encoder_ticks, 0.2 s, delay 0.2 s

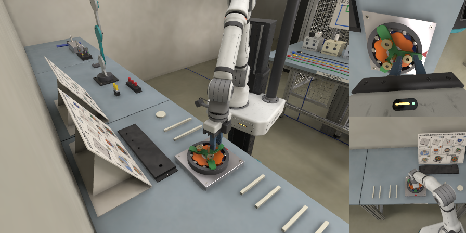R joints -19 19 116 0 46 -70, 492 145 77, 0 0 -100, -100 3 0, 29. Torso joints 455. Camera 1033 436 619, -61 -55 -56, -65 76 -4
1836,2261,3363,2047,2567,1253,29,455

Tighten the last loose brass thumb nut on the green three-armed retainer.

1838,2259,3365,2052,2564,658,29,455
